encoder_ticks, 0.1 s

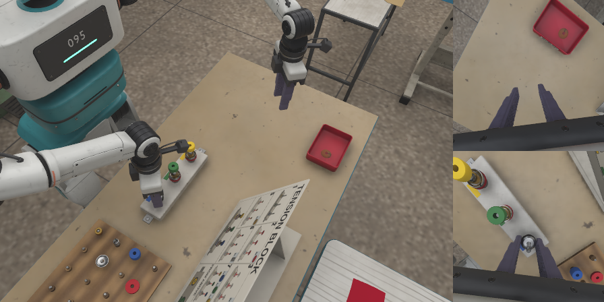R joints 103 25 -115 106 -83 68 28, 416 -91 43, 0 0 -100, 75 -67 0, 33. L joints 107 49 -111 79 103 -84 75, 534 338 130, 0 0 -100, 73 -68 0, 44. Torso joints 379. Base. Camera 801 -361 915, -30 48 -83, 82 58 3
3220,2334,736,3251,1100,2825,2372,33,3269,2601,783,2952,3216,1088,2905,44,379,0,0,2048

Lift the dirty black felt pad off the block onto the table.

3225,2336,739,3253,1105,2830,2371,27,3269,2601,783,2952,3216,1088,2905,44,379,0,0,2048
